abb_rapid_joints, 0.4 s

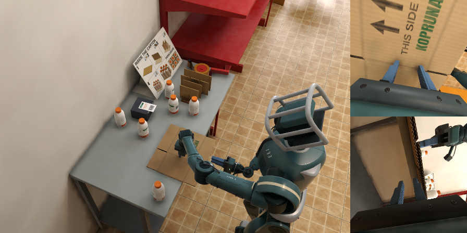R joints 1 26 -69 89 -88 -70 26, 381 -110 828, 100 -3 0, 0 0 100, 24. L joints 81 -3 -110 52 -85 69 -36, 528 -28 886, 0 0 -100, -100 3 0, 49. Torso joints 480. Base. Camera 194 862 2432, 25 -57 -78, -92 -39 -1
T_ROB_R: MoveAbsJ [1.4,25.6,-69.5,89.2,-88.2,-70.4,25.5], vmax, fine, tool0;
T_ROB_R: g_MoveTo 24.0;
T_ROB_L: MoveAbsJ [80.7,-3.2,-109.6,51.6,-85.4,69.5,-36.3], vmax, fine, tool0;
T_ROB_L: g_MoveTo 49.2;
Set_torso [480.3];
Set_base [0.0,0.0,0.0];

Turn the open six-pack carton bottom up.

T_ROB_R: MoveAbsJ [1.4,25.6,-69.4,89.2,-88.2,-70.3,25.8], vmax, fine, tool0;
T_ROB_L: MoveAbsJ [80.2,-3.5,-109.7,50.9,-85.5,69.2,-36.8], vmax, fine, tool0;
Set_base [0.1,0.0,0.0];
